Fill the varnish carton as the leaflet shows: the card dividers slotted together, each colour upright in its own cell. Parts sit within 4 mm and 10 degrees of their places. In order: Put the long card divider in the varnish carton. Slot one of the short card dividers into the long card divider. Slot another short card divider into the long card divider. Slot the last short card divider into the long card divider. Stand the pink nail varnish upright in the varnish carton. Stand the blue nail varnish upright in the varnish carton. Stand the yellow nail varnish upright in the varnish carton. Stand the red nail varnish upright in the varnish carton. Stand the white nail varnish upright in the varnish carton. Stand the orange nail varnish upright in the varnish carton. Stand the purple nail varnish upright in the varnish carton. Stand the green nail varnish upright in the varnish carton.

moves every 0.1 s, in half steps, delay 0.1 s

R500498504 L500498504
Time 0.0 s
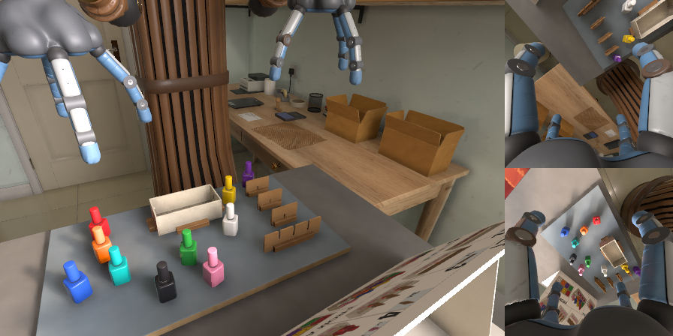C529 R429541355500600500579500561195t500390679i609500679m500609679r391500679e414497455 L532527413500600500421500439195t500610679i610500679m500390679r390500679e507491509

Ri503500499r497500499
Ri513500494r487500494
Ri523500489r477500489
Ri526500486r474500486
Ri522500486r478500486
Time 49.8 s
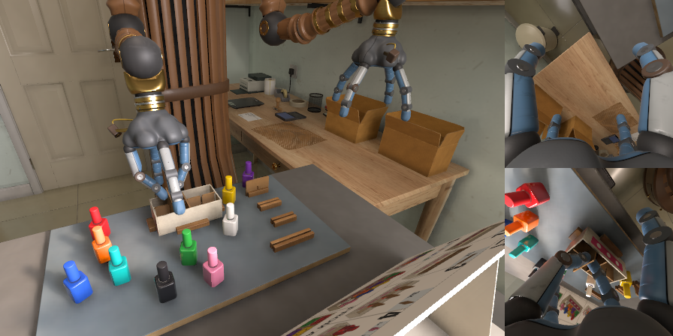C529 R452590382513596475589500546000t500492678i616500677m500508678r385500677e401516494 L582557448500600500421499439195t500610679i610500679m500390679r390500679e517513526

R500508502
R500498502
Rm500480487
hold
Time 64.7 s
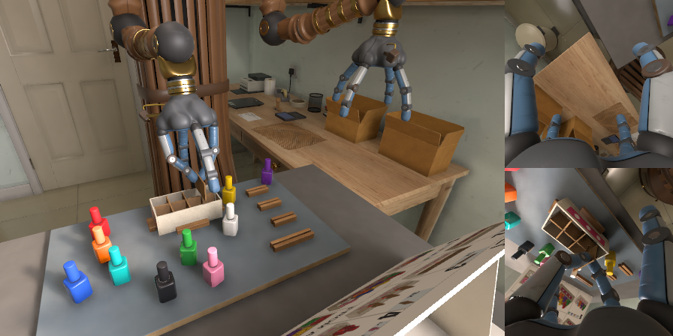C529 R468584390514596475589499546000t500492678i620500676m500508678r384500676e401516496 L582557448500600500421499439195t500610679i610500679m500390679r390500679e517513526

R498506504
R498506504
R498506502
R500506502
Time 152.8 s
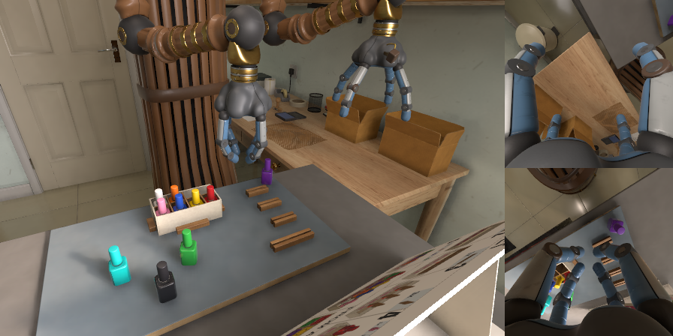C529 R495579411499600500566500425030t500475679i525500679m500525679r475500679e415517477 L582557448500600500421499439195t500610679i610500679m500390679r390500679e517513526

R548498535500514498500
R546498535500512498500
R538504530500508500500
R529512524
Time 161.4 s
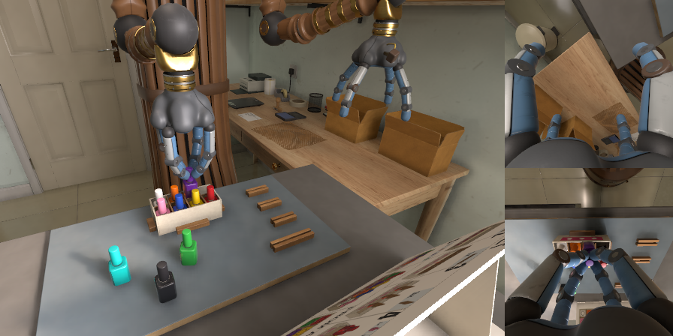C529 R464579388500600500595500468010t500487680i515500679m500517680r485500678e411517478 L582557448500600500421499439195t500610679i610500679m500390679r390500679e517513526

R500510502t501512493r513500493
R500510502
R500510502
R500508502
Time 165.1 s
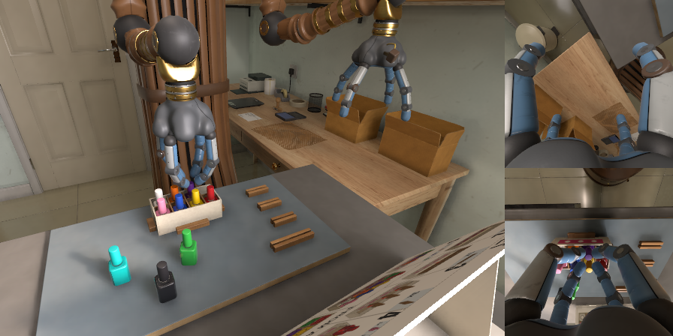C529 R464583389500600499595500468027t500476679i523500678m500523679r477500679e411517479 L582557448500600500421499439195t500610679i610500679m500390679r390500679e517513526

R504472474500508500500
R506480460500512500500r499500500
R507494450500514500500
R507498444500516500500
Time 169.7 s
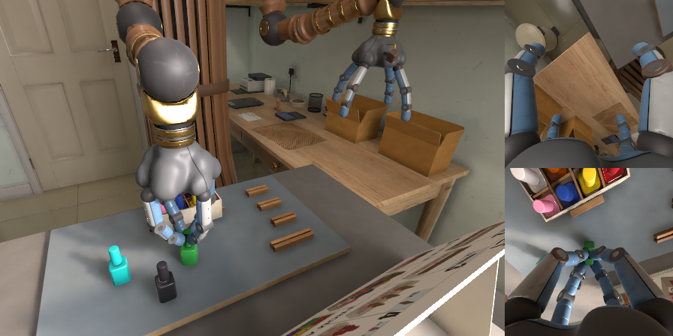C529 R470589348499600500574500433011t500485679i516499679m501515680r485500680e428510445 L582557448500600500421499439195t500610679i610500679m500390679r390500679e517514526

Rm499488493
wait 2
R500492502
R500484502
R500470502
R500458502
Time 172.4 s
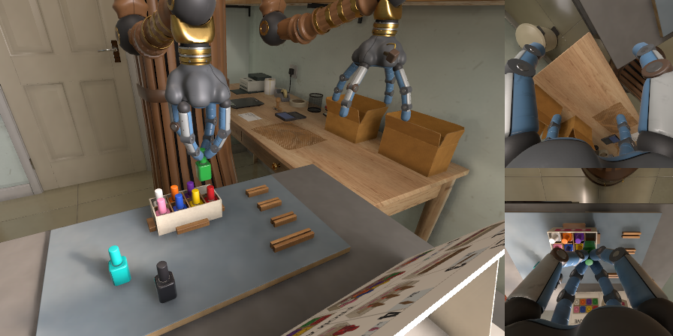C529 R472568391499600499595500470011t500485679i516500679m500515679r485500680e413517476 L582557448500600500421499439195t500610679i610500679m500390679r390500679e517513526

R500530504
R500520502t500509495i490500494m499487493r513500492
Rt500510495i488500493m499486492r515500491
Rt500508496i490500495m499488494r512500493
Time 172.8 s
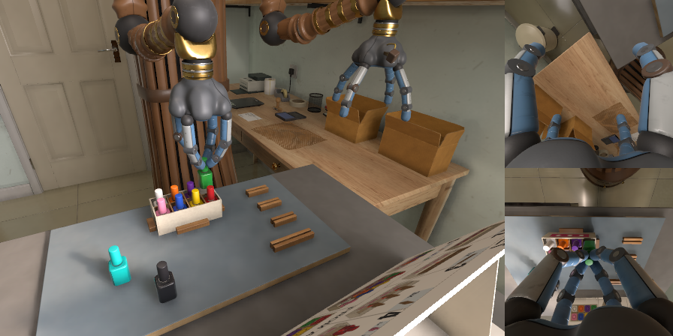C529 R472574392499600500595500470011t500485679i516500679m500516680r485500680e413517477 L582557448500600500421499439195t500610679i610500679m500390679r390500679e517513526

R498498502
hold
Ri490500494m499488493
hold
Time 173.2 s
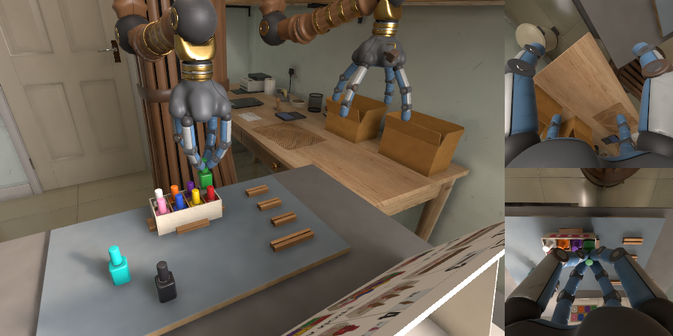C529 R472574392500600500595500470011t500485679i516500679m500516680r485500680e412517478 L582557448500600499421499439195t500610679i610500679m500390679r390500679e517513526

hold
R498500502
R498502502
R500502502
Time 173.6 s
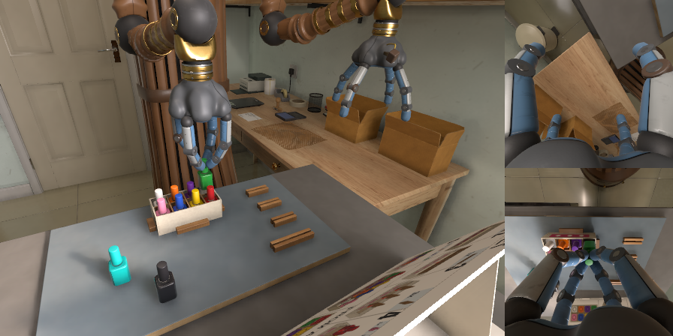C529 R472575392500600500596500470011t500485679i516500678m500516679r485500680e412517478 L582557448500600500421499439195t500610679i610500679m500390679r390500679e517513526

R500504500
R500506500
R498506502
R498504504
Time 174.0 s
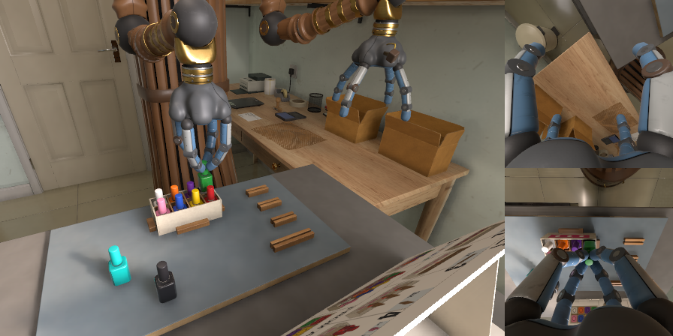C529 R472576392500600500595500470011t500485679i516500678m500516679r485500680e412517477 L582557448500600500421499439195t500610679i610500679m500390679r390500679e517513526

R498504504
R500506502
R500508502
R500508502
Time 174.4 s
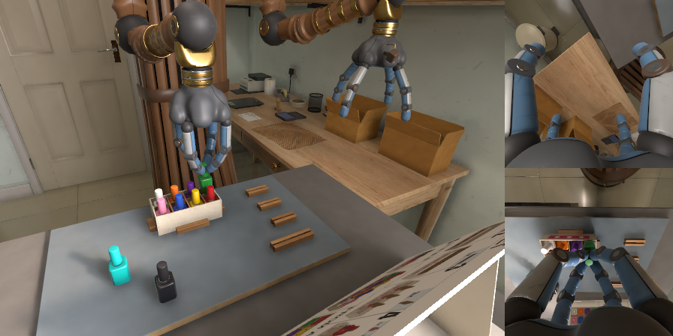C529 R472578392500600500595500470011t500485679i516500678m500516679r485500680e412517478 L582557448500600500421499439195t500610679i610500679m500390679r390500679e517513526

R498508502
R498508502
R498508502
R498510502
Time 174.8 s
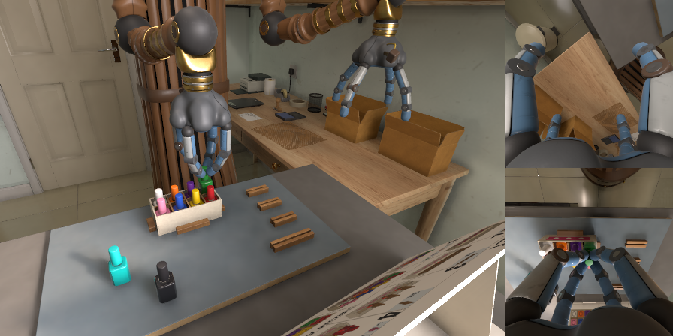C529 R472580392499600500595500470011t500485679i516500678m500516679r485500680e412517478 L582557448500600500421499439195t500610679i610500679m500390679r390500679e517513526

R500510502
R500510502
R500508502
R498508502
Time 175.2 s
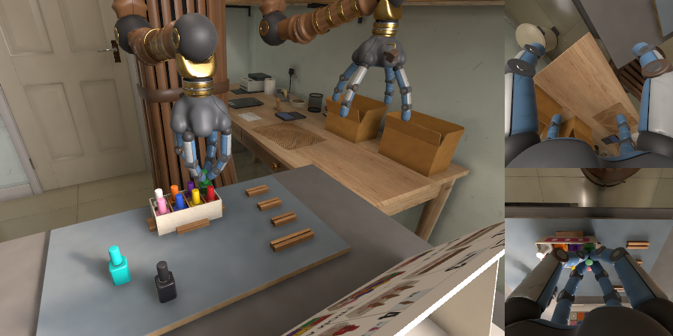C529 R472582392500600500595500470011t500485679i516500678m500516679r485500680e412517478 L582557448500600500421499439195t500610679i610500679m500390679r390500679e517513526

R498508500
R498510500
R500510502
R500510502
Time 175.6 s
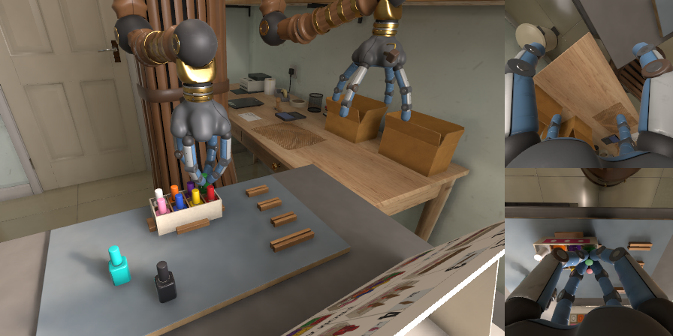C529 R471585392500600500595500470011t500485679i516500678m500516679r485500680e412517478 L582557448500600500421499439195t500610679i610500679m500390679r390500679e517513526

R500508502
R500506502
R500506502
R500506502
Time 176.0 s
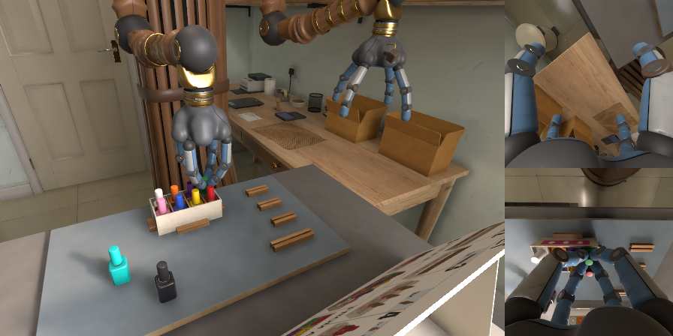C529 R472587392500600500595500470011t500485679i516500678m500516679r485500680e412517478 L582557448500600500421499439195t500610679i610500679m500390679r390500679e517513526

R500504502
hold
R498502502t500509495i489500494m498487493r514499492
R498498502t500510494i488500493m498485492r515499491
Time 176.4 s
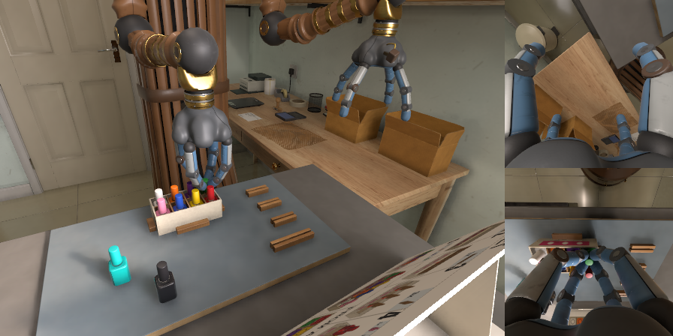C529 R472588392500600500595500470011t500485679i516500678m500516679r485500679e412517478 L582557448500600499421499439195t500610679i610500679m500390679r390500679e517513526

hold
hold
hold
hold
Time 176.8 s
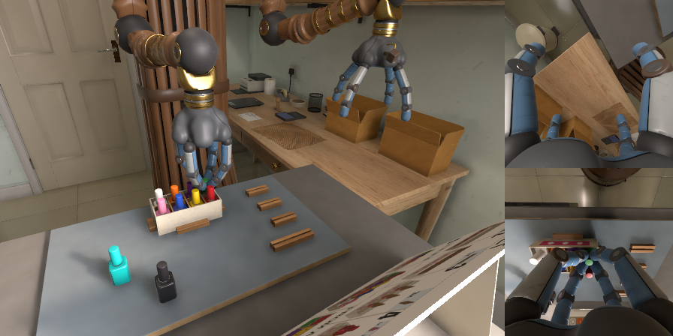C529 R472588392500600500595500470010t500485679i516500678m500515679r485500679e412517478 L582557448500600500421499439195t500610679i610500679m500390679r390500679e517513526

hold
Rt500505497i494500497m499493496r508500496
Rt500501500i499500500m500499500r501500500
Rt500499500i501500500m500501500r499500500
Rt500498500i502500500m500502500r498500500
Rt500498499i502500499m500502499r498500499
Rt500497499i503500499m500503499r497500499
hold
Ri502500500r498500500
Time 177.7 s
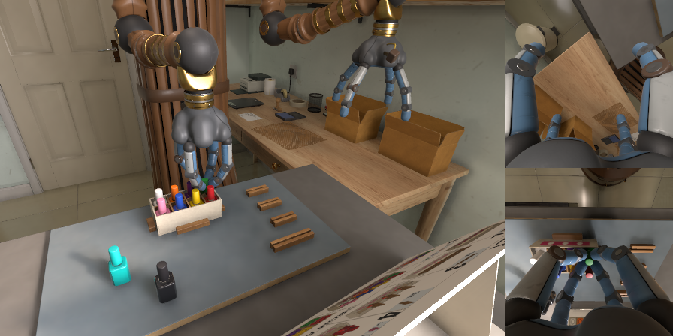C529 R472588392500600500595500470018t500482679i519500678m500519679r482500679e412517478 L582557448500600500421499439195t500610679i610500679m500390679r390500679e517513526

Rr498500500
Ri499500500
hold
hold
R498494502
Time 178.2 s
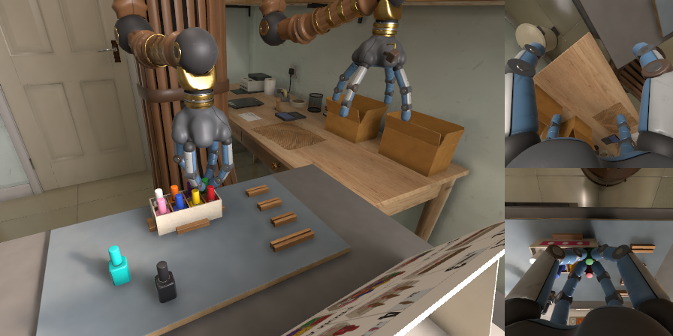C529 R472588392500600500595500470020t500481678i520500678m500520679r480500679e412517478 L582557448500600500421499439195t500610679i610500679m500390679r390500679e517513526

R498488502
R500482500
R502478500i500500501
R500482502
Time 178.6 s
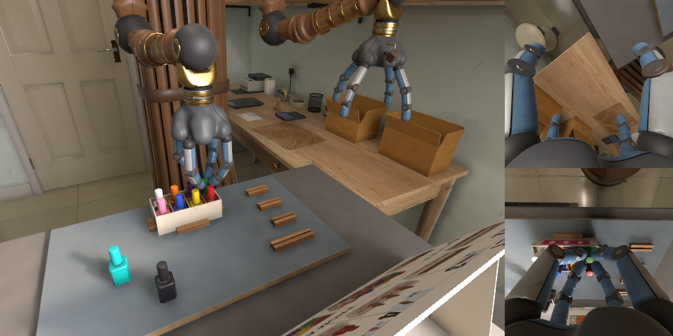C529 R472586392500600500595500470020t500481678i519500678m500520679r480500679e412517478 L582557448500600500421499439195t500610679i610500679m500390679r390500679e517513526

R500488502
R498484502r501500500
R498474502
R498468502
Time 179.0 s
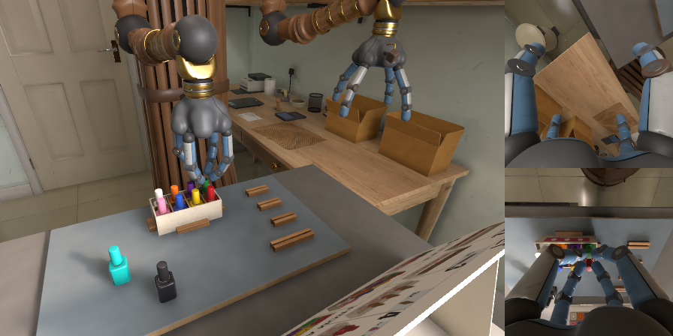C529 R472582392500600500595500470020t500481678i519500679m500520679r480500679e412517478 L582557448500600500421499439195t500610679i610500679m500390679r390500679e517513526

R500462504t500496500i504500500m500503500r497500500
R498458502t500491500i509500500m500508500r491500500
R494458500t500486500i514500500m500514500r486500500
R484464493t500483500i518500500m500517500r482500500
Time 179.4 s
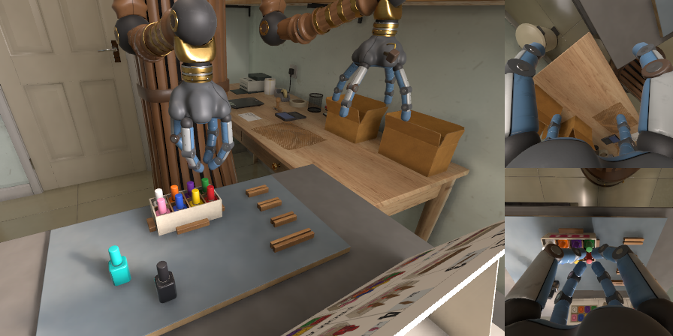C529 R472574392500600499595500470026t500477678i522500679m500522679r478500679e412517478 L582557448500600500421499439195t500610679i610500679m500390679r390500679e517513526

R477470485t500482500i519500500m500519500r481500500
R471480480t500482500i519500500m500519500r481500500
R467486478t500482500i519500500m500519500r481500500
R463488478t500482500i519500500m500519500r481500500
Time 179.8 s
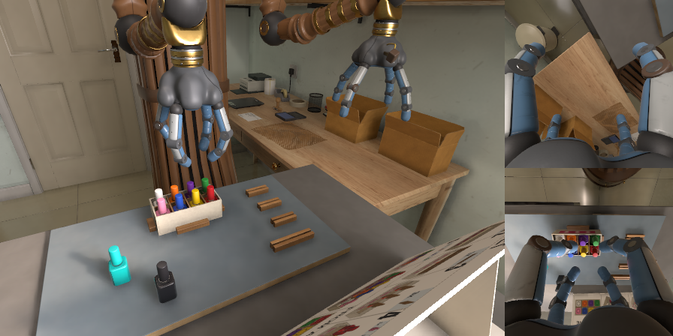C529 R467568389500600499595500470068t500455678i543500679m500543678r457500678e413517476 L582557448500600500421499439195t500610679i610500679m500390679r390500679e517513526

R463488476t500482500i519500500m500519500r481500500
R465488476t500486500i516500500m500516500r484500500
R465488478
R465490478r495500500
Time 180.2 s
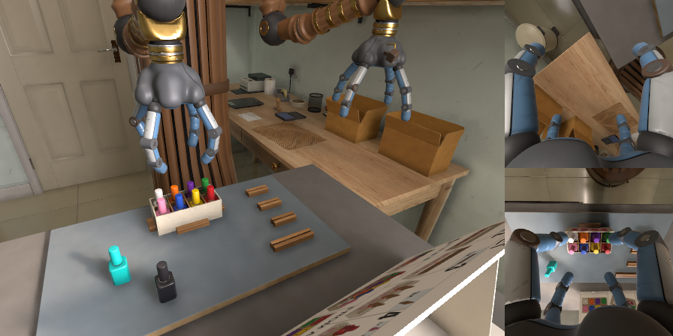C529 R459565383500600500596500470112t500434679i565500679m500565679r435500679e413517474 L582557448500600499421499439195t500610679i610500679m500390679r390500679e517513526

R465490478
R465488478
R465488478
R465488476
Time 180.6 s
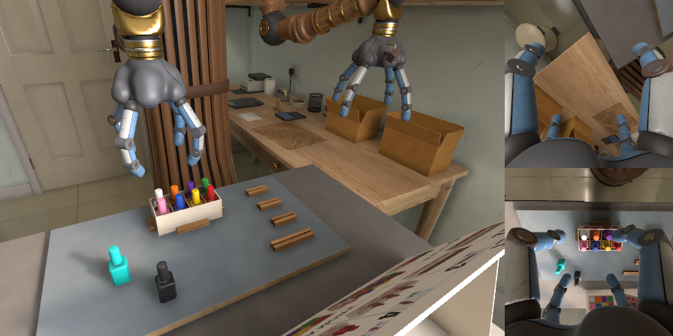C529 R452563378500600500596500470120t500430678i570500679m500570679r431500679e413517472 L582557448500600500421499439195t500610679i610500679m500390679r390500679e517513526

R465486478
R467486480
R467486480
R465488478
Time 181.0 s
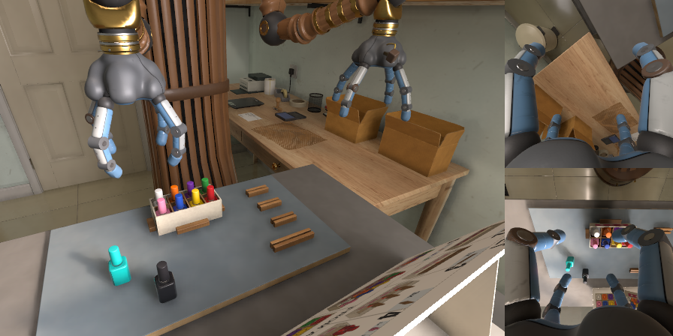C529 R444561372500600500596500470120t500430678i570500679m500570679r431500679e414517469 L582557448500600500421499439195t500610679i610500679m500390679r390500679e517513526

R467488476
R467488478
R469490482
R475490484
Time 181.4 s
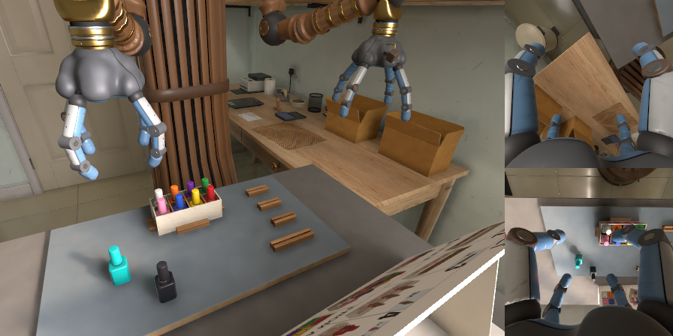C529 R437558367500600500596500470120t500430678i570500679m500570678r431500679e415516465 L582557448500600500421499439195t500610679i610500679m500390679r390500679e517513526

R479492489
R484494495
R490496497
R496496500
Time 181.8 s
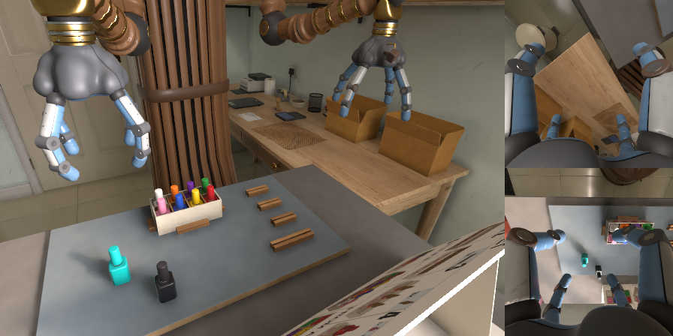C529 R432557364500600500596500470120t500430678i570500679m500570678r431500679e415516463 L582557448500600500421499439195t500610679i610500679m500390679r390500679e517513526

hold
hold
hold
hold
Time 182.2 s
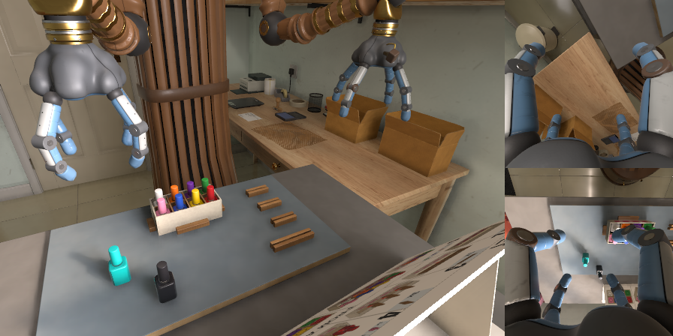C529 R432557363500600500595500470120t500430678i570500679m500570678r431500679e415516462 L582557448500600500421499439195t500610679i610500679m500390679r390500679e517513526

hold
hold
hold
hold
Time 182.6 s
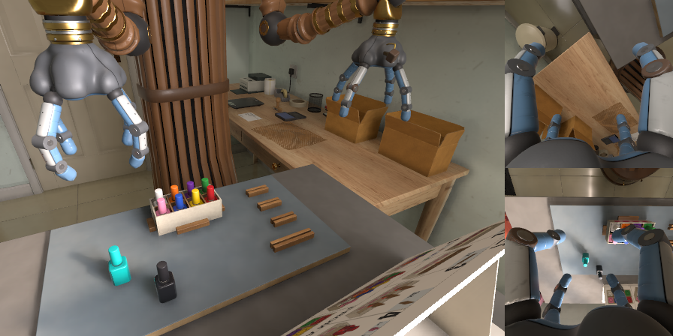C529 R432557363500600500595500470120t500430678i570500679m500570678r431500679e415516462 L582557448500600500421499439195t500610679i610500679m500390679r390500679e517513526

done
